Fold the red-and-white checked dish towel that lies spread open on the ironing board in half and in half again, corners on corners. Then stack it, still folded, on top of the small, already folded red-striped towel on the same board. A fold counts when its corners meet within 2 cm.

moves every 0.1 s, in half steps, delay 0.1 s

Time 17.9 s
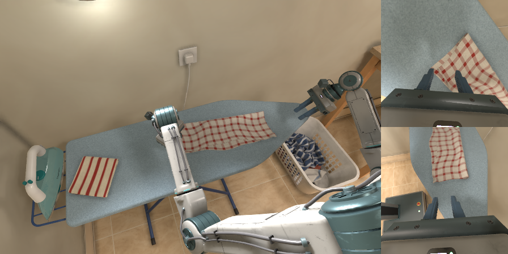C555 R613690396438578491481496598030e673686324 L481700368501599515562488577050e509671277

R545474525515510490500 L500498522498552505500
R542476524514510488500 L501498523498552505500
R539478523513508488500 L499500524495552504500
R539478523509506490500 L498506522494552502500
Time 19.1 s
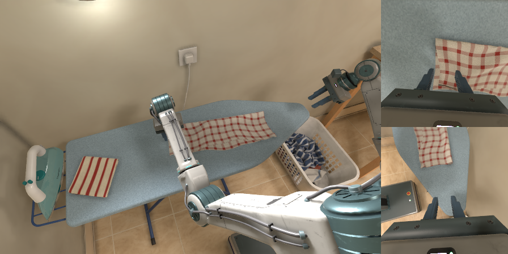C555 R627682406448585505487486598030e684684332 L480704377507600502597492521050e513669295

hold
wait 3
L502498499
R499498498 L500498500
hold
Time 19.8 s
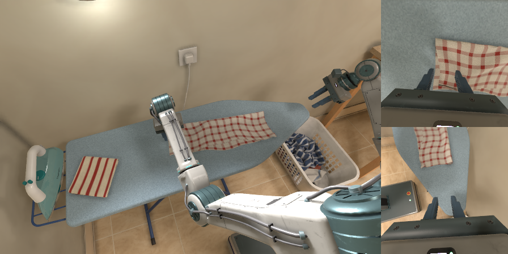C555 R627682406448585505487486598030e684684332 L480704377507600502597492521050e513669295

hold
hold
L503500490499502503460
L504504483498502505460
L505508474499502507460
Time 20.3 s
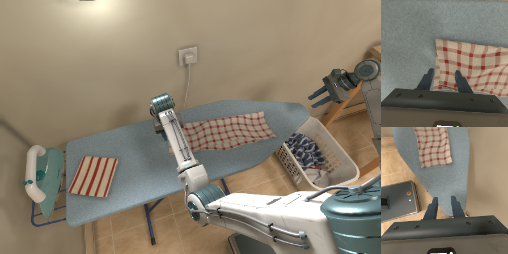C555 R626682406448585505487486598030e684684332 L479704377507600502598493521050e513669296

R503498497 L506510472499500509500
L505510470499500509478
L504512473497500508500
L503512480499500507500
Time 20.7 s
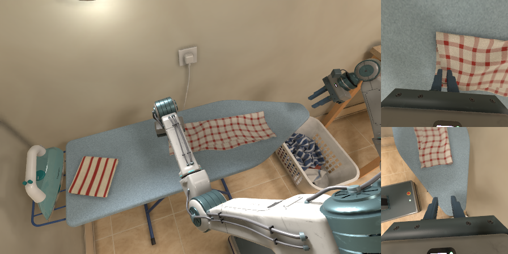C555 R627682405448585505487486598030e684684332 L480706373503600501598497520010e514671291

L502512484
L503510486499500503500
L503508481
L507504475
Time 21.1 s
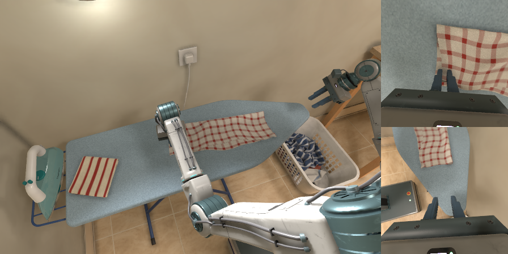C555 R627682405448585505487486598030e684684331 L481708370500600500598500520010e515672289

L509502468
L508498467
L508498467
L507500475500500500497
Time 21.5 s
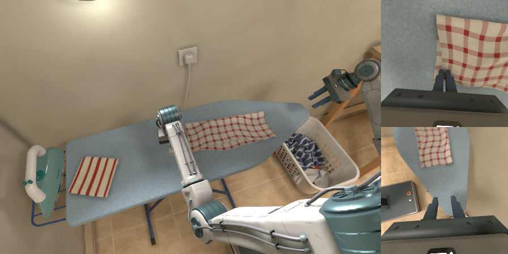C555 R627682405448585505487486598030e684684331 L482709365500600500598500520004e515674283

L505504485
L503506492500500500507
L501506497
L499504496
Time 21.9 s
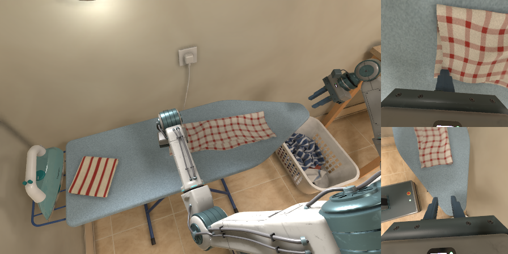C555 R627682405448585505487486598030e684684332 L482710363500600500598500520000e515674281

L495504493
hold
hold
hold
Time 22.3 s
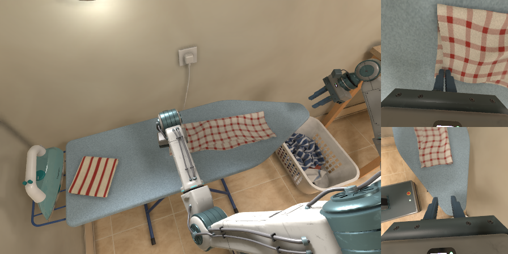C555 R627682405448585505487486598030e684684332 L482710363500600500598500520004e514674281

L498502494
L498494494
L499484496500500500540
L497472499500500500540
L500460506500500500540
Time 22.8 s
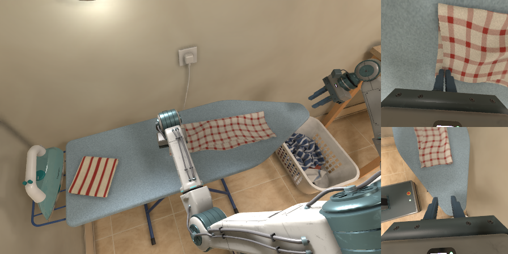C555 R627683405448585505487486598030e684684332 L482709362500600500598500520004e514674280

L501458523501500497540
L503466544501500493523
L498480561503500490500
L496492571503500490500
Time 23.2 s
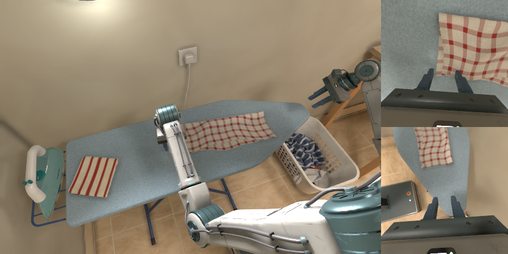C555 R627682405448585505487486598030e684684332 L481704365501600501598499520050e513672284

L497502562503500490500
L499504546
L499502524
hold
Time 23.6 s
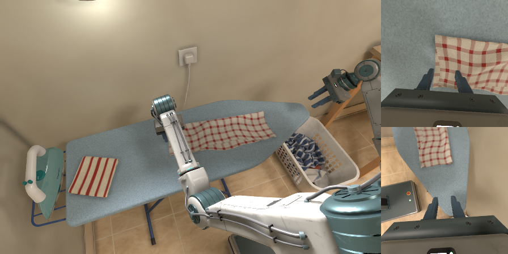C555 R627683406448585505487486598030e684684331 L480704376507600502598493520050e513669295

hold
hold
hold
hold
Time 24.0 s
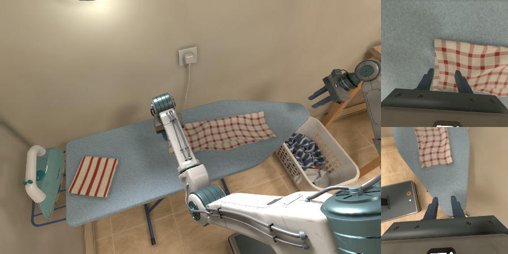C555 R627682405448585505487486598030e684684331 L480704377507600502598493520050e513669296

L501502497
L501504497
L502508495
L502510495
L502510495
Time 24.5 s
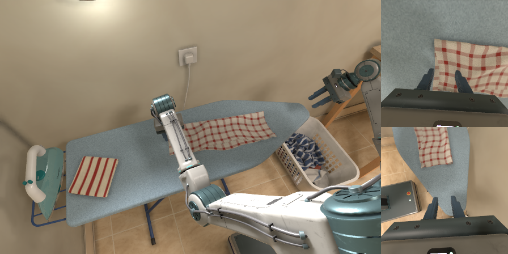C555 R627682405448585505487486598030e684684331 L480705377507600502598493520050e514669296

L501512497
L501510497
L500510500
L500508500
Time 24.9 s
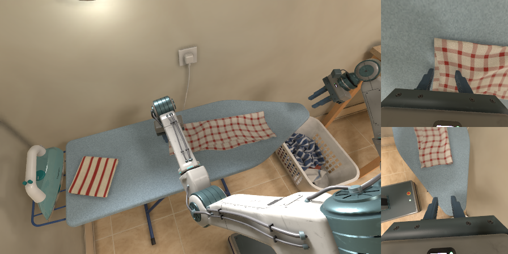C555 R627682405448585505487486598030e684684331 L480708376507600502598493520050e514669295

L502510499
L501510497
L501512497
L501512497
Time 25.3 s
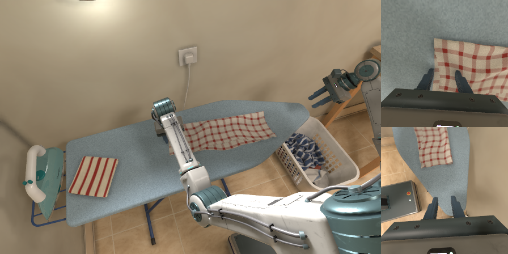C555 R627682405448585505487486598030e684684331 L480710376507600502598493520050e514670295

L501512497500500500492
L501496497
hold
L502496499
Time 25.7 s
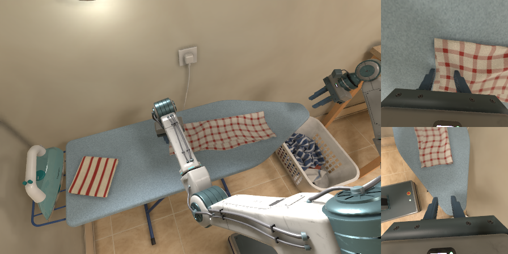C555 R627683405448585505487486598030e684684331 L480710376506600502598493520042e515670295

hold
hold
hold
L506498498502500499491
L508498499502500499483
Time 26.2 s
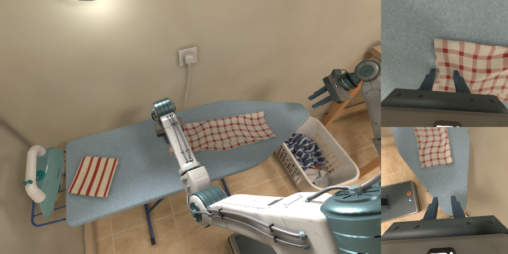C555 R627682405448585505487486598030e684684332 L480710376507600502598493520042e515670295

L511498500
L513498499500500500475
L513500501
L513498499500500500490
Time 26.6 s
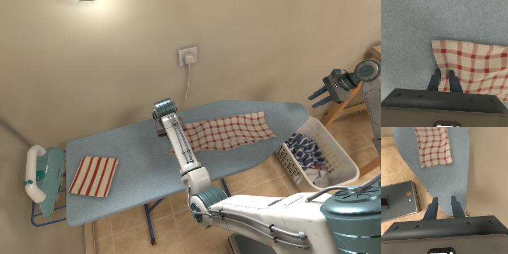C555 R627682405448585505487486598030e684684331 L481710377507600502598492520017e515670295

L513498499500500500491
L513500499500500500494
L513500501
L513500501
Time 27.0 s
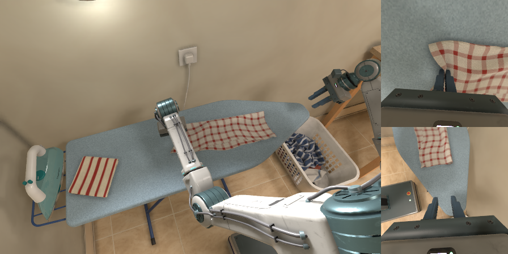C555 R627682405448585505487486598030e684684331 L483710377507600502598493520003e516671295

L514500503
L513500501
hold
hold
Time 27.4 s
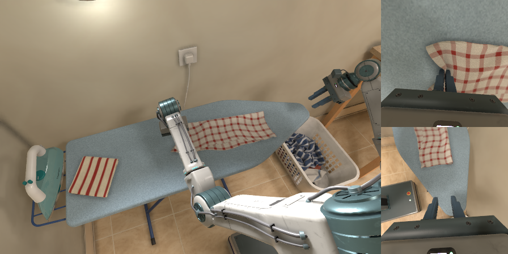C555 R627682405448585505487486598030e684684331 L485710377507600502598493520003e518671295

hold
hold
L481478495501498504500
L458454491503498507500
L428426486507498512500
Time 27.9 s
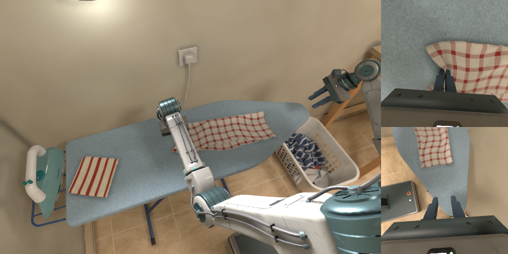C555 R627683405448585505487486598030e684684331 L483708377506600503598494521003e516671295

L406410481509500516500
L387412476510500513500
L375420472
L365432470506500504500
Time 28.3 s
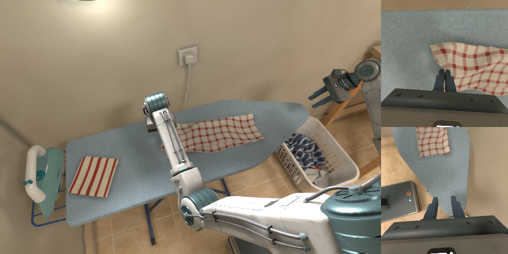C555 R627682405448585505487486598030e684684331 L467695374499600507598500521003e505664291

L364440468505500502500
L379450473505500502500
L404460476
L439472483
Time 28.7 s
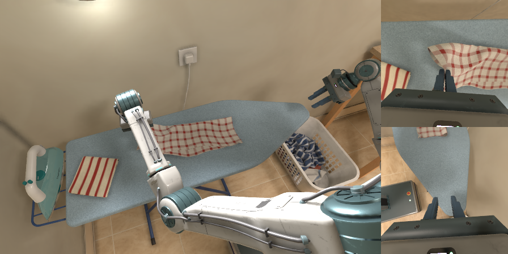C555 R626682405448585505487486598030e684684331 L447687369498600510598500521003e493655289

hold
hold
hold
hold
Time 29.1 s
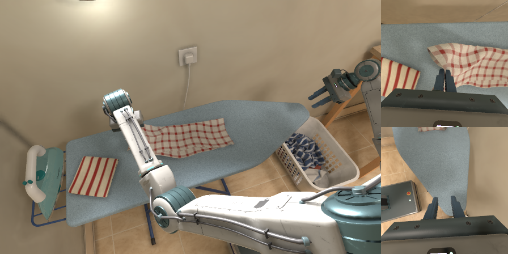C555 R627682405448585505487486598030e684684331 L443686368498599510598500521003e491653289

hold
L529492503507500501500
L559488509512500502500
L597484515517500504500
L622484520519500505500
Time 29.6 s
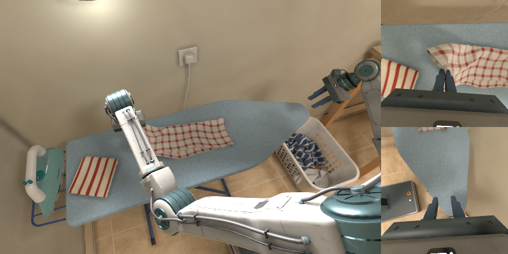C555 R626682405448585505487486598030e684684331 L446685369497599512598500521003e492654287

L640490522
L647498523509500501500
L650506524
L648510525
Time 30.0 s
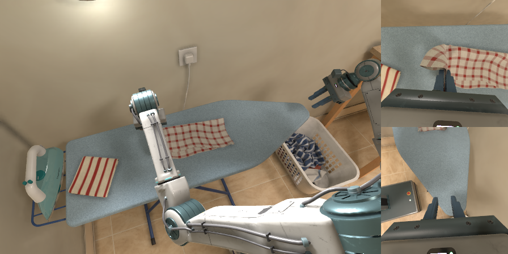C555 R627682405448585505487486598030e684684331 L466684372494598521598501521003e499663283

L647514523
L644518522
L643526523
L641536523496500500500
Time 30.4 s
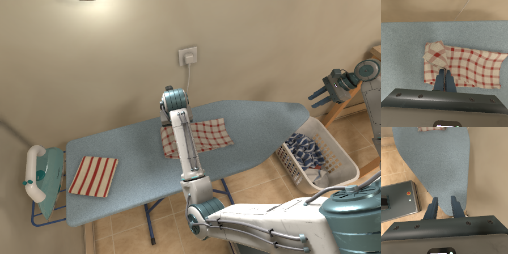C555 R627682405448585505487486598030e684684332 L488686377495598521598501521003e515672288

L636544523495500498500
L633550525493500499500
L620552521493500499500
L611550518493500499500
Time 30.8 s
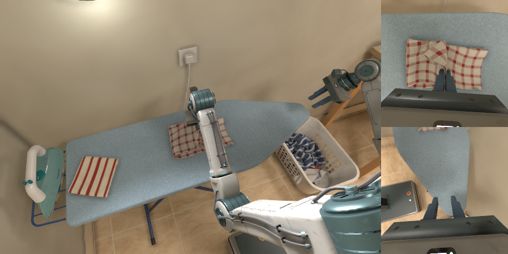C555 R627682405448585505487486598030e684684331 L510693381495598519598501521003e537680294

L600546514491500499500
L595544512490500497500
L585542509
L573536510493500499515
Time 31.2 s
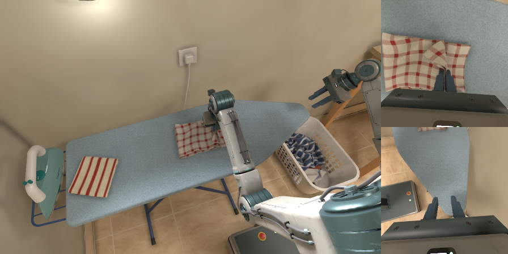C555 R627682405448585505487486598030e684684332 L528702385496599514598501521003e559682299

L550522506
hold
hold
hold
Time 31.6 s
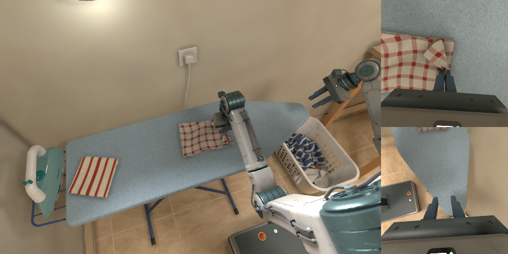C555 R627683405448585505487486598030e684684332 L536706386497599511598501521007e566682300

hold
L504498499499500498504
L523500504500500496500
L544502508501500493500
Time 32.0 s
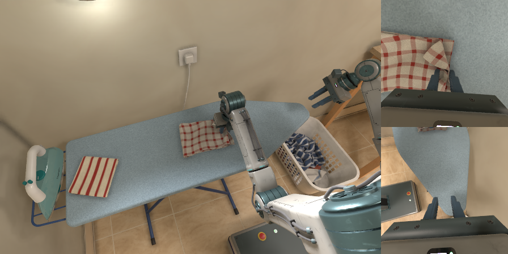C555 R627682405448585505487486598030e684684331 L536706386497599511598501521022e566682300

L567500512503500490500
L572494512503500490500
L545472506503500492500
L507452497
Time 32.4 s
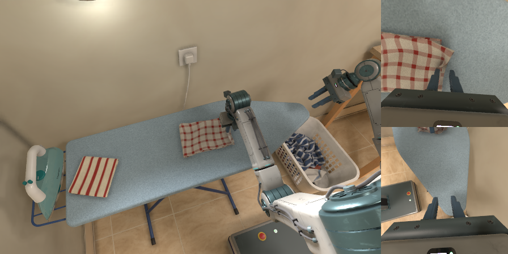C555 R627683405448585505487486598030e684684332 L546706388502599512598496521022e573681301

L470444490506500498500
L452452487506500500500
L459468488
L475482493
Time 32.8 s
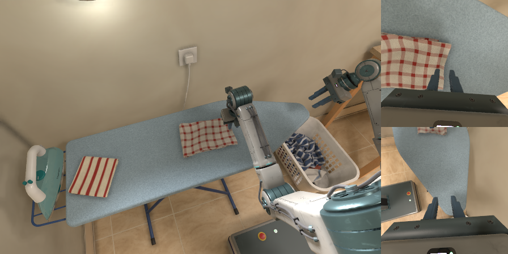C555 R627683405448585505487486598030e684684332 L544699387503599514598494521022e570681302

hold
hold
hold
hold
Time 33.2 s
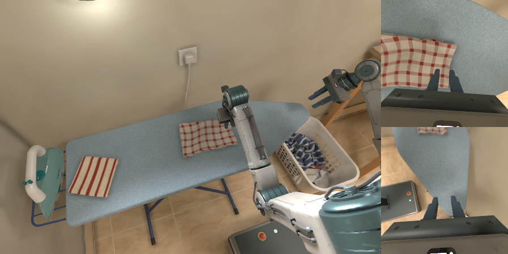C555 R627682405448585505487486598030e684684331 L541697387503599515598494521022e567681301

hold
hold
L497498497
hold
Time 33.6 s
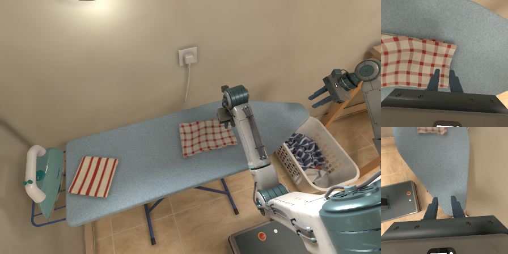C555 R627682405448585505487486598030e684684332 L540697387503599515598494521022e567681301

L497498497
L499498496
hold
hold
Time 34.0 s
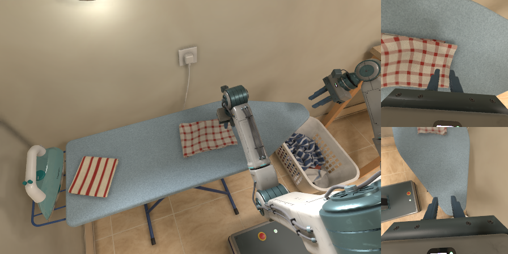C555 R627682405448585505487486598030e684684331 L540698387503599515598494521022e566681301

hold
L470500490497500499520
L438502484493502499500
L396504477490502497500
L370504472492502497500
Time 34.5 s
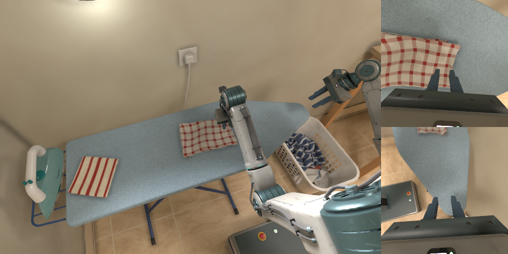C555 R627682405448585505487486598030e684684332 L537698386503599514598494521025e562681301

L354502470
L349500468500500500500
L351504467500500500500
L356510467498500501500
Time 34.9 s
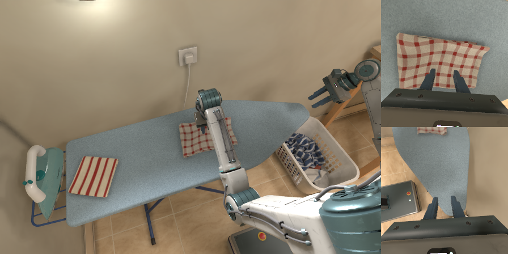C555 R627682406448585505487486598030e684684332 L516699381505599511598493520042e540680297

L379520473493500499500
L406524480490500497500
L441518487
hold
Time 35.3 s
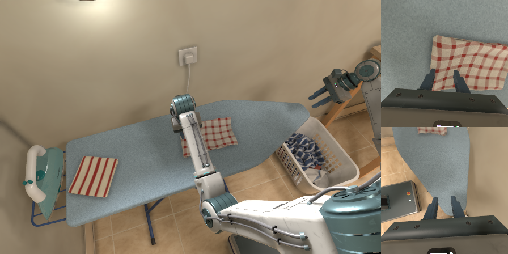C555 R627682405448585505487486598030e684684331 L495702377505600508598493520042e522675292

hold
L499498496
hold
hold
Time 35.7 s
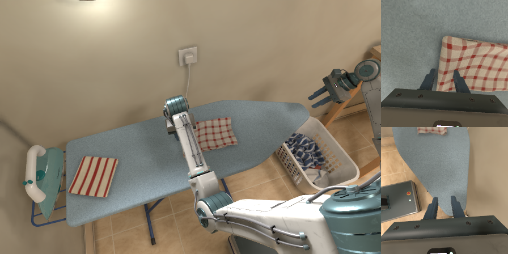C555 R627682405448585505487486598030e684684331 L491703376506600506598493520042e520674292

hold
hold
L504496500
hold
hold
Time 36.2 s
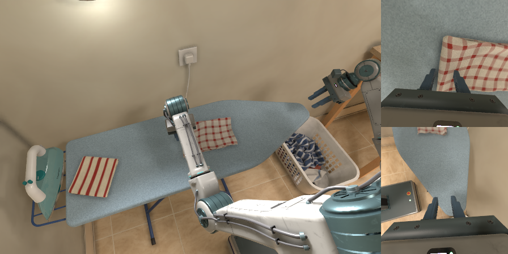C555 R627682405448585505487486598030e684684332 L491703376506600506598493520042e520674292

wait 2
L502498499
L502500499
L504504499
L504508499
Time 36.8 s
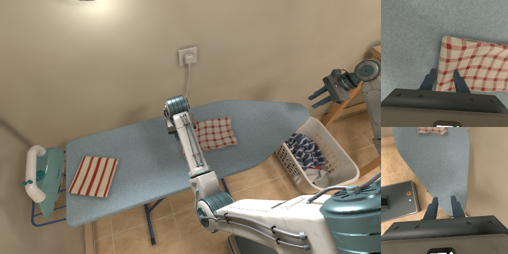C555 R627682405448585505487486598030e684684331 L492703376506600506598493520042e520674292

L503510497
L503510497
L503510497
L504510499
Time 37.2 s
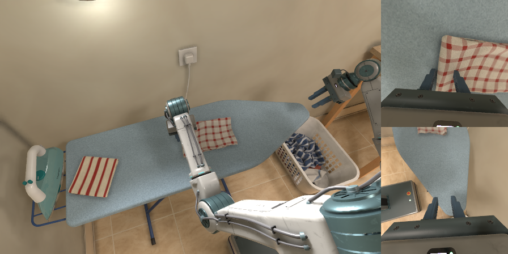C555 R627682405448585505487486598030e684684332 L492705376506600506598493520042e521674292

L504510499
L503510497
L501510497
L501510497
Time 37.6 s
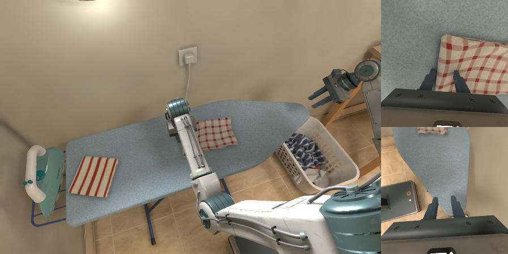C555 R627682405448585505487486598030e684684331 L492707376506600506598493520042e521675291

L501510497
L501512497
L501512497
L501512497
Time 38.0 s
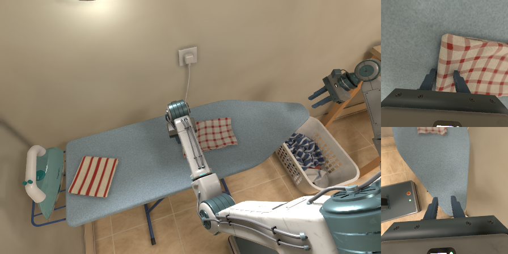C555 R627682405448585505487486598030e684684331 L492709376506600506598493520042e522675291

L501510497500500500491
L502498499
hold
hold
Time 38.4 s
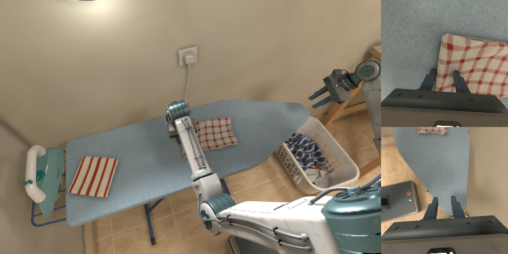C555 R627682405448585505487486598030e684684331 L492710376505600506598494520042e522675291

hold
hold
hold
L504498499500500500492
L506498500500500500490
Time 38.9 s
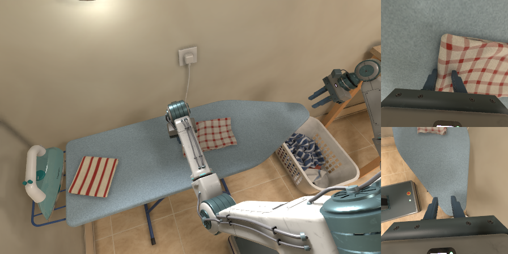C555 R627682405448585505487486598030e684684332 L492710376506600506598493520025e522675291

L511498500500500500490
L513498501500500500490
L513500501500500500494
L513500501500500500493
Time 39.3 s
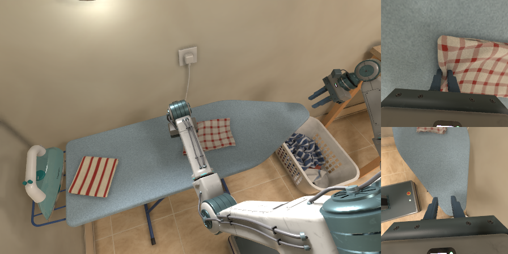C555 R627682405448585505487486598030e684684332 L494710376506600506598493520009e523675291

L513502501500500500495
L513502501
L515502500
L515502500
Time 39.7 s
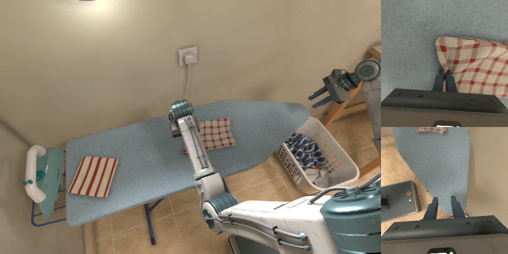C555 R627682405448585505487486598030e684684332 L495710376506600506598493520005e524676292

hold
L509502501500500500500
hold
hold
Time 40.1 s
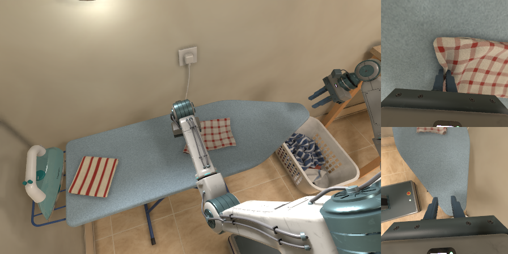C555 R627682405448585505487486598030e684684332 L497710377506600506598493520005e525676292

hold
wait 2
L490476497502500506500
L474454493504500509500
L445434477506498515490
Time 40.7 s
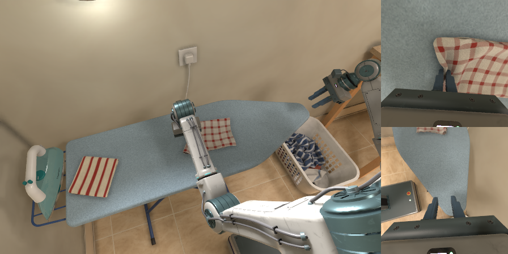C555 R627683405448585505487486598030e684684332 L496707377504600506598495520004e525676292

L422428456504498516500
L404440433503498514500
L395454419501498513500
L390468413500496511500
